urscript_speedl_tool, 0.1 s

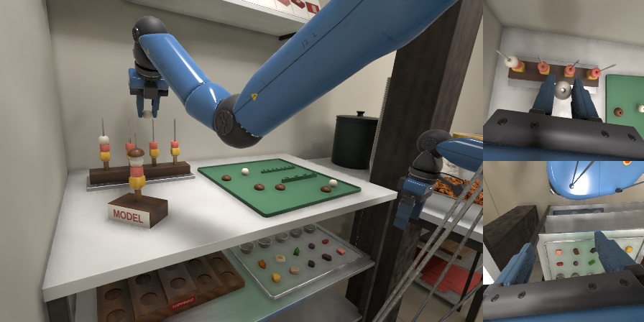R 497 312 637, -4 100 6, -78 0 -62, 94. L -272 63 729, -26 82 51, 89 0 46, 28. Camera 1129, 2 26 97, 100 -6 0

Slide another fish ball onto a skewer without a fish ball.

speedl(in_tool([0.000, 0.000, 0.000, 0.00, 0.00, 0.00]), a=5) # right
rq_move(0) # right
speedl(in_tool([0.128, -0.122, 0.034, 0.05, 0.01, -0.16]), a=5) # left
rq_move(194) # left
